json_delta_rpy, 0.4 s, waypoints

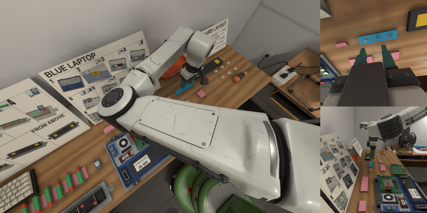R 681 -145 78, 1 0 -100, 0 -100 0, 42. Base. Head -35 68. Camera 489 163 568, 31 -22 -93, -57 -82 0

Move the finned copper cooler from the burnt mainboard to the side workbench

{"arm": {"position": {"x": -27.8, "y": 145.2, "z": 4.9}, "rotation": {"roll": 0.1, "pitch": 0.3, "yaw": 0.2}, "grip": 0.90}, "base": {"forward": 0.2, "left": 0.0, "turn_left": 0.0}}
